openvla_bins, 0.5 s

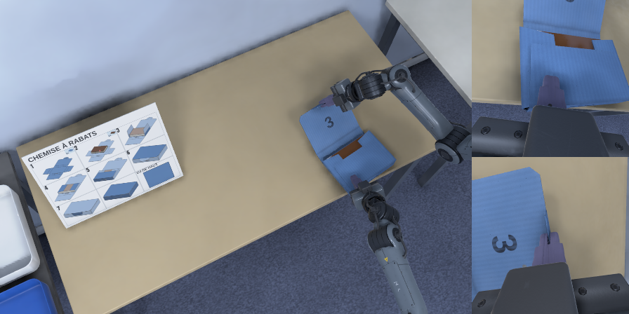R 306 -189 1648, -56 15 81, -49 -85 -18, 2. L 394 77 1583, -19 -46 87, 92 -39 0, 0. Base. Camera 1520, 0 -43 -90

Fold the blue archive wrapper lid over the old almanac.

159 150 69 188 89 146 11 128 128 128 128 128 128 0 128 128 128
